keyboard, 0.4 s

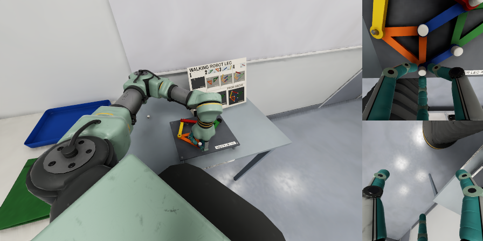R 459 235 22, 0 100 0, -32 0 95, 142, tips 0 -82 147, 71 41 147, -71 41 147. L 89 497 295, 0 100 0, 72 0 69, 25, tips 0 20 146, 18 -11 146, -18 -11 146. Base. Head 37 48. Camera 584, 0 75 66, 100 0 0

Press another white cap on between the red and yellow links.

L> a43 r28 w36 z3 thumb 0 1 0 index 1 -1 1 middle -1 -1 1
